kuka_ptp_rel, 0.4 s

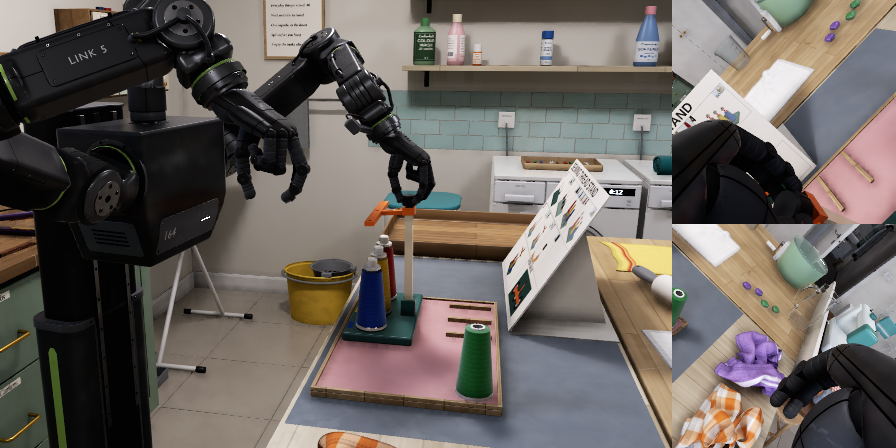R joints 163 72 -129 116 97 -81 34, 439 -322 346, 1 -8 -100, 100 9 0, 34, tips 13 16 104, 20 63 106, 5 63 105, -8 34 55, -18 33 50. L joints 141 39 -127 119 87 -62 79, 494 138 250, -2 1 -100, -100 -4 2, 15, tips 14 -25 104, 20 -52 105, 5 -54 105, -8 -33 51, -18 -33 46. Torso joints 706. Base. Camera 766 -1007 500, -33 91 -25, 94 34 0

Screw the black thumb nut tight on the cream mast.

R: PTP_REL {A1 -0.05, A2 -0.16, A3 0.01, A4 -0.01, A5 0.03, A6 0.06, A7 0.09}
L: PTP_REL {A1 -15.01, A2 9.39, A3 13.81, A4 -10.66, A5 26.40, A6 4.13, A7 -70.91}
L: GRIP(0.4)
L: SET_middle({middle_x 0.3, middle_y -1.0, middle_z -0.1})
L: SET_ring({ring_x 0.1, ring_y -0.9, ring_z -2.4})
L: SET_little({little_x -0.3, little_y -1.1, little_z -1.9})
